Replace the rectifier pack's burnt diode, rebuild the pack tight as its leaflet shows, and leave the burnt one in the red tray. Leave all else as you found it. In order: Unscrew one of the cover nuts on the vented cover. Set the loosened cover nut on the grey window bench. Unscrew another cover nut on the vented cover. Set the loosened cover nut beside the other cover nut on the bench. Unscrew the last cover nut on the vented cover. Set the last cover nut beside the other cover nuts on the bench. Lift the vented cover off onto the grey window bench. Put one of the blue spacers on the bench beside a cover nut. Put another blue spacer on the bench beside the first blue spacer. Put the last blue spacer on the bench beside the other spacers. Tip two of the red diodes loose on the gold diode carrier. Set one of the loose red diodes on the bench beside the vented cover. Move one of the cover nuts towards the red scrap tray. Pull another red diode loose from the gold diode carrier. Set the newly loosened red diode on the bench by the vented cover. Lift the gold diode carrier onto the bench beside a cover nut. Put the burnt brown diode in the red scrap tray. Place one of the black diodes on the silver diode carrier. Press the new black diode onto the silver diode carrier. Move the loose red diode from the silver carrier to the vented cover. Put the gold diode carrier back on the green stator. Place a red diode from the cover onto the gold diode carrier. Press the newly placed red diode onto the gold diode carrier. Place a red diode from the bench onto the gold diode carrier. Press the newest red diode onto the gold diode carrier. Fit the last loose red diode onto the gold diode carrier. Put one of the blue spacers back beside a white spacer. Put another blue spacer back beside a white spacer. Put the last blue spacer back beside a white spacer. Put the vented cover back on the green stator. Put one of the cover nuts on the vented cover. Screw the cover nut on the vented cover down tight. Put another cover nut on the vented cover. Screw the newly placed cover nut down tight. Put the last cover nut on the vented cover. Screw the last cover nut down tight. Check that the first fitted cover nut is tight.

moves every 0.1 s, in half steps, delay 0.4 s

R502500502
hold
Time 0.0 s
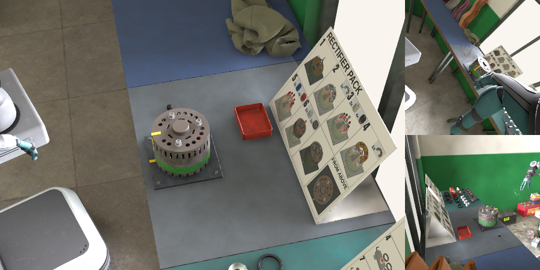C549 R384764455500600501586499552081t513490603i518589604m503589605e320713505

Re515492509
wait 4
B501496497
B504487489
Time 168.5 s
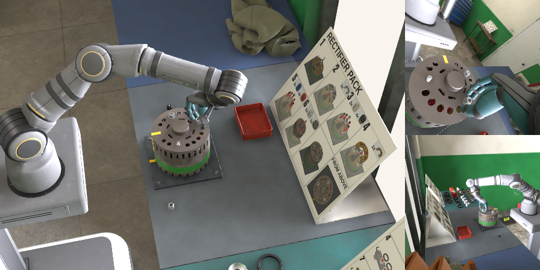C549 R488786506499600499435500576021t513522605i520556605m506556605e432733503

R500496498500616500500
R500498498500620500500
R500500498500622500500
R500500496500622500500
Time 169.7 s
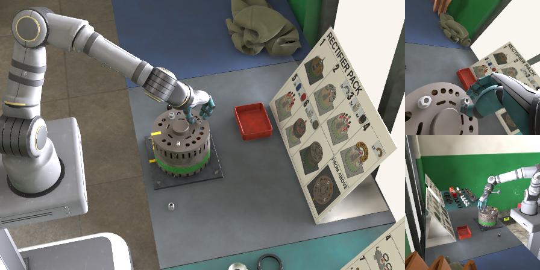C549 R489783505499600502589501545021t513522605i520556605m506556605e396717517

R502506500498596500500e519562528
R502508498498568500500e517526508
R502510498498542500500
R502512500500524500500e508504499
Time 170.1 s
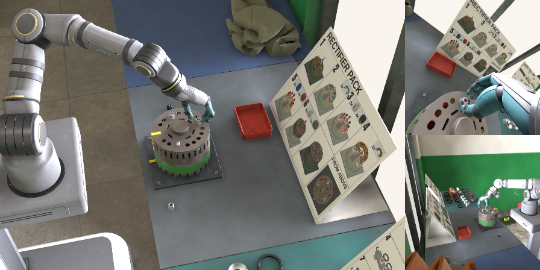C549 R488782504501600502595500469021t513522605i520556605m506556605e389738537

R502510498500512500500
R500510498e498488496
hold
hold
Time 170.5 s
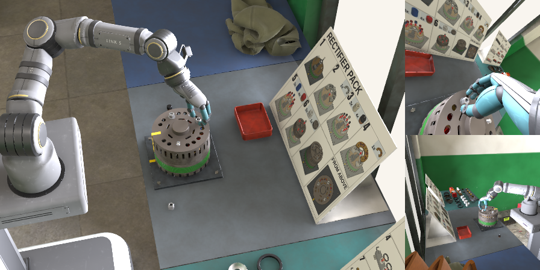C549 R488784504501600500569499428021t513522605i520556605m506556605e392746541

hold
R502500498
Rt500505500i500498501m500497500
Rt500507500i500496501m500494500
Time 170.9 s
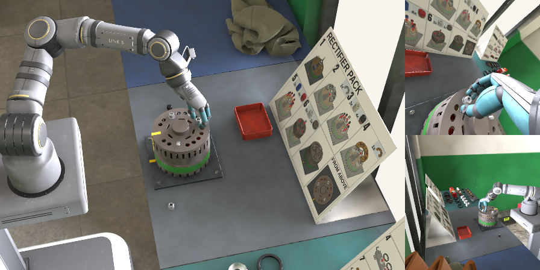C549 R488786504501600500565499424021t513522605i520556605m506556605e392745540

Ri500495500
R502498498t500505500i500494500m500494500
Rt500506498i499495499m499497499
Rt501513495i499494497m499495497
R502500498t501517493i498493496m499494496
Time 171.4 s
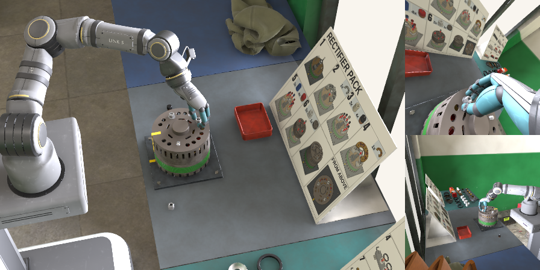C549 R488786504501600500565499424014t513527605i520553606m506553606e392745540

Rt501514495i499495498m500496498
Rt501518493i498493498m500494497
Ri498492497
Rt501519492i498491497m500493497
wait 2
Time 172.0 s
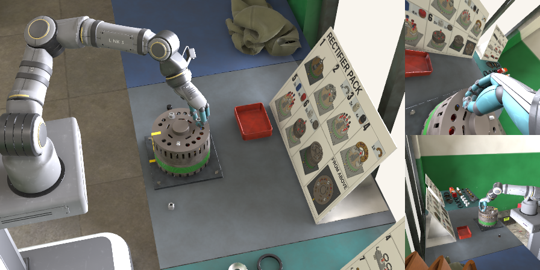C549 R488786504501600500565499424006t513530604i519549605m505549604e392745540

R502498498500488500500
R502498498500474500500
R502498496502454500500
R502498498502442500500
R502498498500434500500
R502498498500432500500
R504500498500430500500
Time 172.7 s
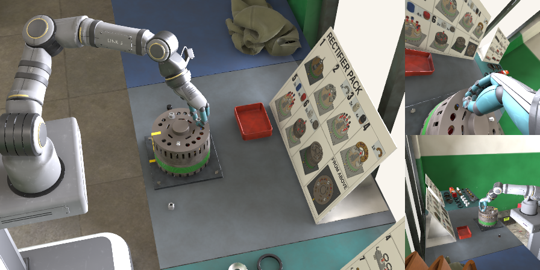C549 R488786504501600500573499431006t513530604i520549605m505549605e390741539

R504500498502430500500t500518493e505408409
R504500498500430500500
R502500498500432500500
R502500498500430500500
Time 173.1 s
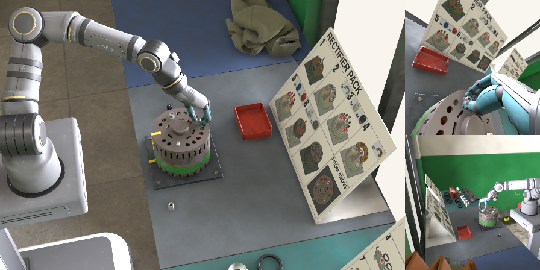C549 R488786504501600500592500462006t513530604i520549605m505549605e387730532

R502500498502430502500t501517493i499493497m500494497
R504500498502430502500t502516494
R504500500500430500500
R504498500500430500500t502517493m499492496
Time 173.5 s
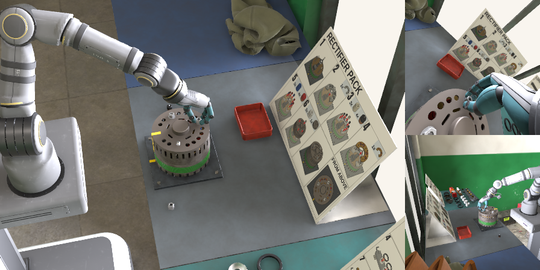C549 R489786505500600501600499505006t512530604i520549605m505549605e389714514

R504498500500430500500
R504500500502432500500t502518492i498492497
R502502500502432500500e557528524
R502502500502430502500
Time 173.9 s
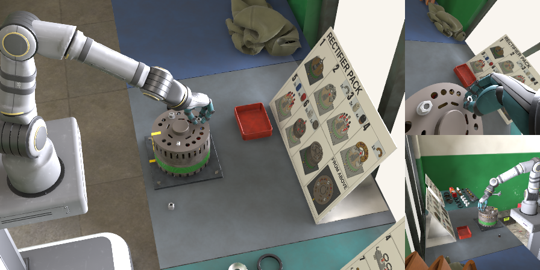C549 R489786505500600501588500548006t512531604i520548605m505549605e395708497

R504502500500430502500e566542536
R504502500500430502500e568548535
R502502502500432502500e564550532
R500502500500442502500e552544521
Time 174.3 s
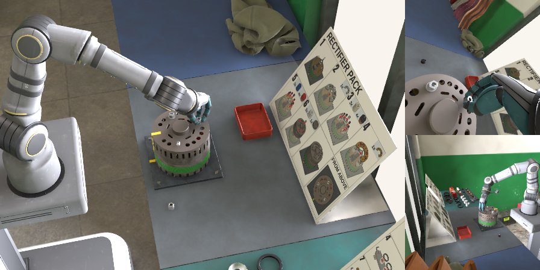C549 R489785505500600501559499581005t512531604i520548605m504549604e404710498

R500502500500456502500t503516494i498491497m501491496e538536516
R500498500500476502500
R500494500
hold
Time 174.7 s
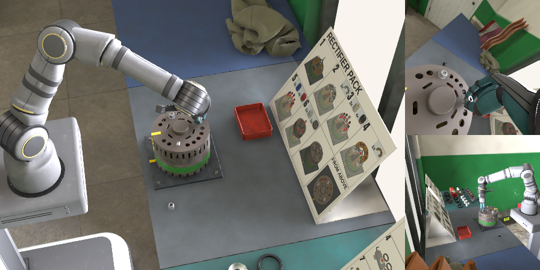C549 R489785506500600500513500599004t511532603i520549605m504549605e417720504

hold
Rt503514495m499492496
hold
Rt503512496i498491497
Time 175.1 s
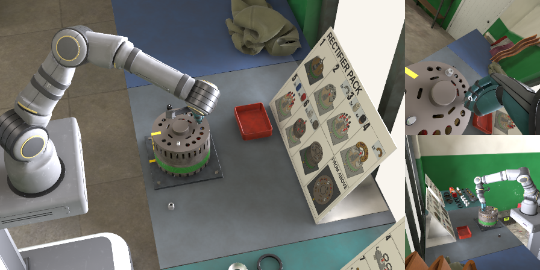C549 R489785506499600500499500600004t512533603i520549605m506550605e420723505

Rt503511496i498492497
R500494498
R500488498t502511496i498493497m500494497
R500482498t502510496
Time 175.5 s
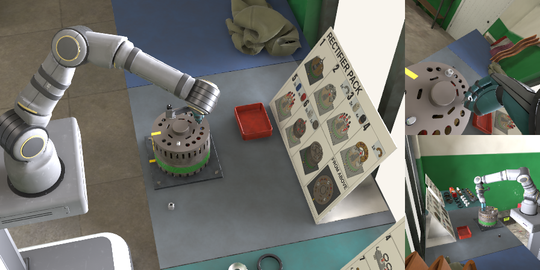C549 R489784506499600500499500600004t512532604i520549605m505550605e420723505

R500480500
R500478500t502512496i498492497m500493497
R500478498t503515494i498491496m500492496
Rt503516494i498490496
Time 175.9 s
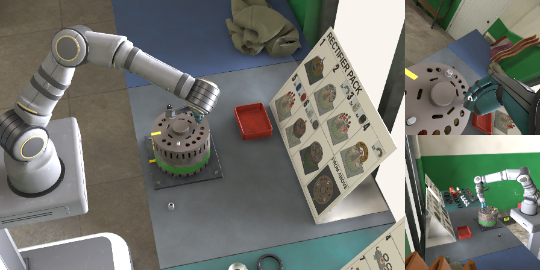C549 R489783506499600500499500600005t512532604i520549605m505549605e420722505

hold
hold
hold
R498498482500506500500
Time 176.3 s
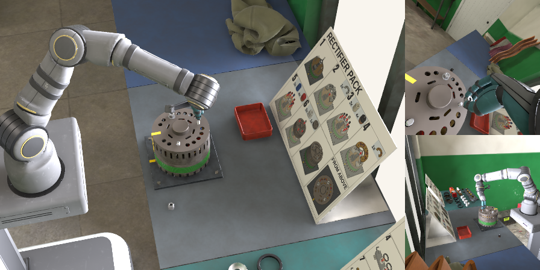C549 R488780506499600500499500600005t512531604i520549605m505549605e419721505

R496498462500514500500
R491500435500524500500
R488500417500532500500
R485500407500536500500
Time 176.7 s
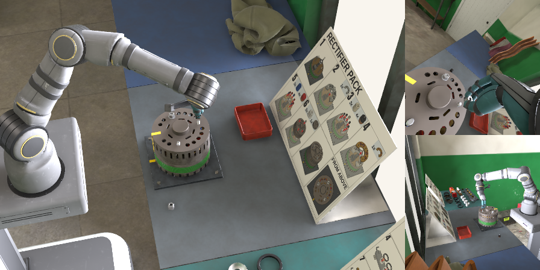C549 R488779506499600500499500600004t513532604i520548605m505549605e419721504

R480498406500538500500
R478500406500540500500
R477500408500540500500
R475508410498538500500
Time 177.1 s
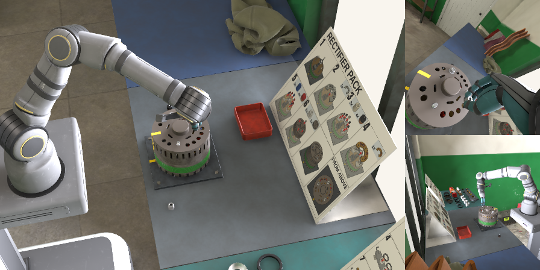C549 R486779491499600501518499598004t513532604i520548605m505549605e417719501

R471516410498536500500
R469526411498536500500
R467532415500534500500
R468540419500534502500
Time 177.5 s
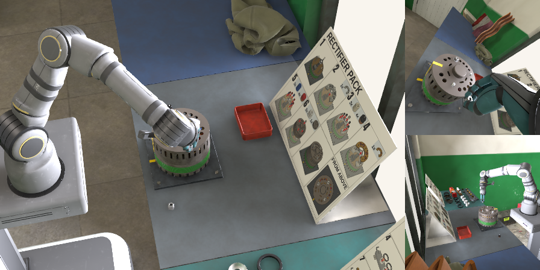C549 R482779474500600501542499591004t513532604i520548605m505549605e415716497

R470550425500534502500
R473562436498536500500
R479574452498538500500
R489584473498534500500e535528507
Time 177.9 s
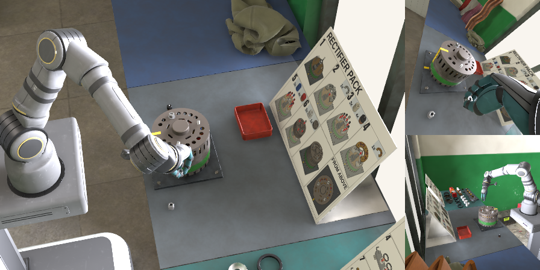C549 R476785458500600501561499579004t513532604i520548605m505549605e416716494

R497590490500530500500e548544519
R500586498500522500500e555558529
R500574500500516500500e553564531
R502552498498510500500e543556526
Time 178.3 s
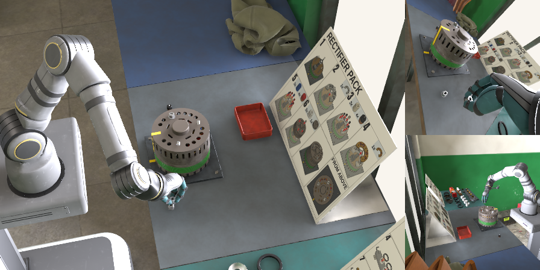C549 R473796449500600501576499565004t513532604i520548605m505549605e419717492

R502532498e528540517
R500520500
R500514500e513522507
R500512500
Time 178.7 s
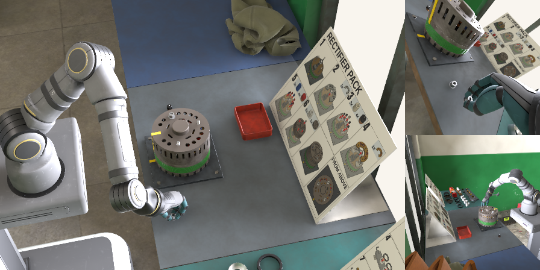C549 R472812448499600501585500553004t513532604i520548605m505549605e431729497

R502508500e509518505
hold
hold
Ri497490496m500491495
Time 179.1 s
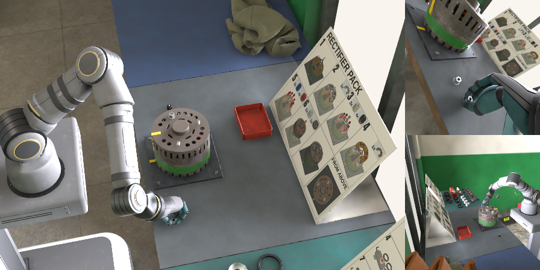C549 R472816448500600501585500552004t513532604i520548605m505549605e433733498

hold
hold
Rt501508497i499495498m500495498
R500502500t500501500i501500500m499500500
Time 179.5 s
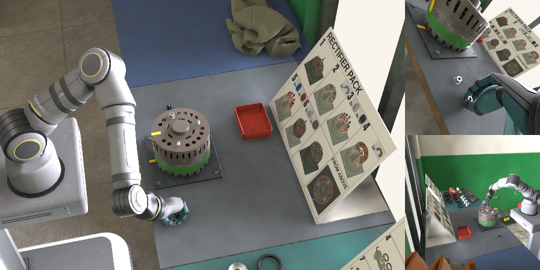C549 R473816448500600501585500553004t513532604i520548605m505549605e434735499

Rt500499500i500501500m500501500
Rt500499500i500501500m500502500
Rt500498500i500502500m500503500
Rt500497500i500503500m500503500
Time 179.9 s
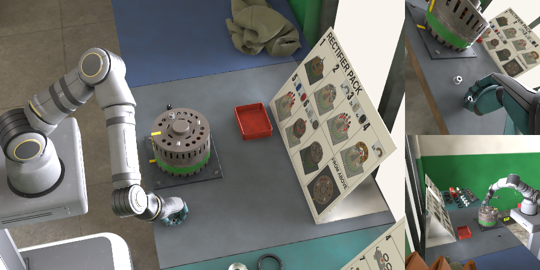C549 R473816448500600501585500553005t513531604i520549605m505549605e434735499

Rt500490500i500508500m500508500
Rt500488500i500510500m501508500
Rt500488501i499510501
Rt500491501m500502501
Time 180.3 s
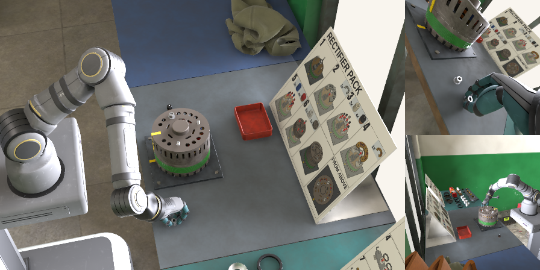C549 R473816448500600501585500553009t513530604i521551605m505552605e434735499

Ri499505501
Rt500502500i500501500
Rt501512498i500495499m500496499
Rt501521495i500491498m500493497
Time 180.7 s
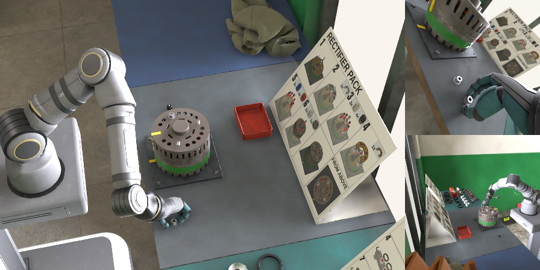C549 R473816448500600501585500553028t513519604i520560605m506560605e434735499

Rt502521494i499490498m500492497
Rt501513496i499493499m500494498
Rt499486504i501504502m500504503
Rt498483504i501505502m500505503
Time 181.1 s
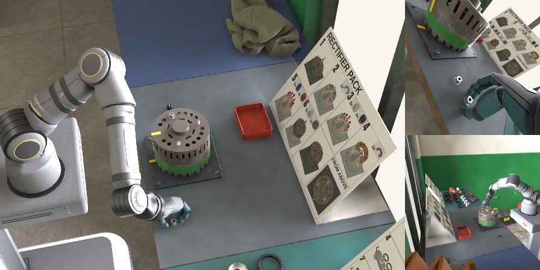C549 R473816448500600501585500553023t513523604i519559605m505558605e434735499

R502498500t498482503i501506501m500506502
R502494500t499491501i501506501
R502484500
R500470500t501502500i501500500m500501500
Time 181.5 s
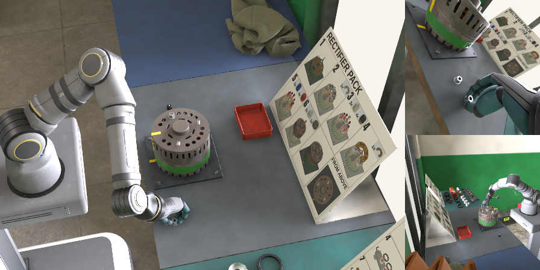C549 R472816448500600501585500553013t513529603i519554605m505555605e434735499

R500468500t501504500i500498500m500499500
R500480500
Rm500498500
hold
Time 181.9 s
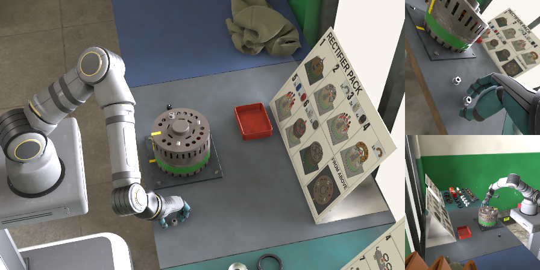C549 R473813448500600501585500553031t512517605i521560606m505560606e433733500

hold
R500480502502506500500
R501460506500516500500
R501432512500528500500e458474542
R502416518500536500500
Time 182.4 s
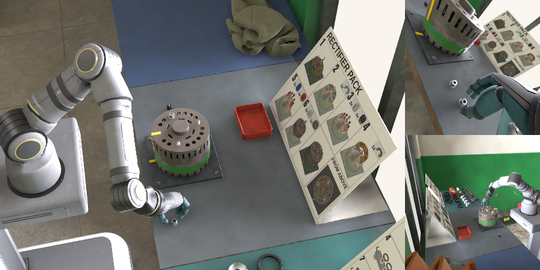C549 R473811448500600501585500553026t513520605i520558606m505558606e432732500

R500412524500540500500e442484566
R501424526500542500500
R501440528500544500500
R503454528500544500500e457524569
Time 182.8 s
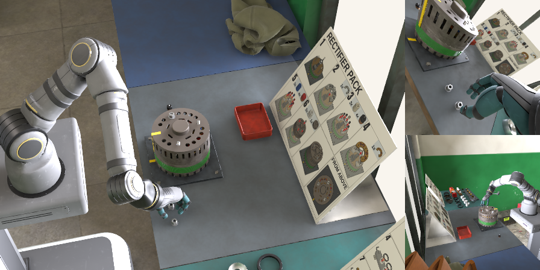C549 R473805449500600501589500545025t513520605i520558606m505558606e428729504

R503462532500544500500
R504468536500544500500i500499500
R504470538502544500500e460548562
R504472538500542500500
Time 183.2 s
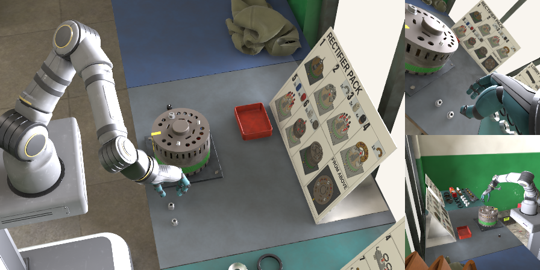C549 R473790453500600501598500520025t513520605i520558606m505558606e418728516

R504476540500542500500
R502478540500544500500t500501500e450532541
R502482542500544500500e443516532
R502482542500544500500e442508524
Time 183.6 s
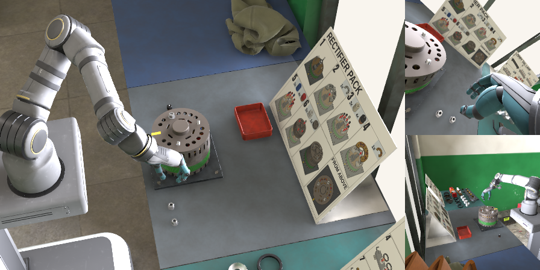C549 R473783460501600501599500488025t513520605i520558606m505558606e408738531

R504486542500544500500e450512519
R504488540500544500500m500499500e457514514
R502492538500544500500e465512512
R502496536500544500500e471512511
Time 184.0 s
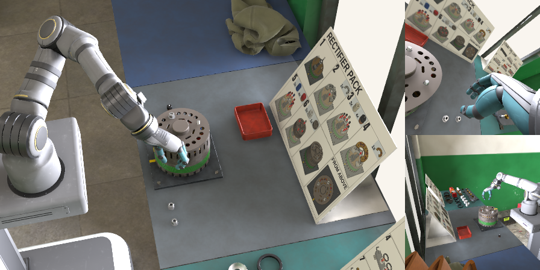C549 R473779467501600501593500464024t513521605i520557606m505558606e401742536

R502498536500544500500e479510508
R502500536502544500500e482508506
R500500536502544500500e488504503
R499500534500544500500e492500501
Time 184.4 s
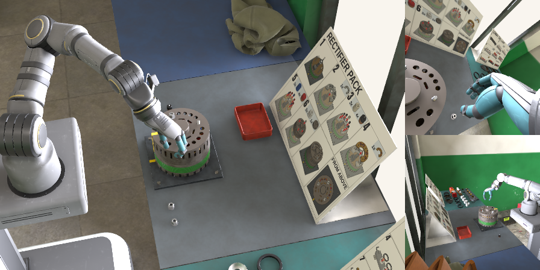C549 R473777474501600500580499440024t513521605i520557606m505557606e393744540

R501498532500544500500e498494498
R501500532500544500500e502490496
R501500532500544500500e506488495
R499500534500544500500t500501500i500499500e512494497
